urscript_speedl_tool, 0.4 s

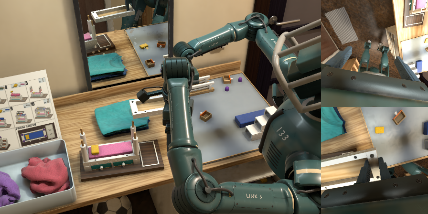R 72 983 1194, 1 100 1, 97 -1 23, 21. L 29 771 788, 0 100 0, 21 0 98, 110. Base. Camera 1205, -1 65 76, 100 1 0

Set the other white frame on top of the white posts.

speedl(in_tool([-0.069, -0.223, -0.074, 0.01, -0.01, 0.03]), a=5) # right
rq_move(232) # right
speedl(in_tool([0.000, 0.000, 0.000, 0.00, 0.00, 0.00]), a=5) # left
rq_move(0) # left
set_base([0.000, 0.000, 0.000])
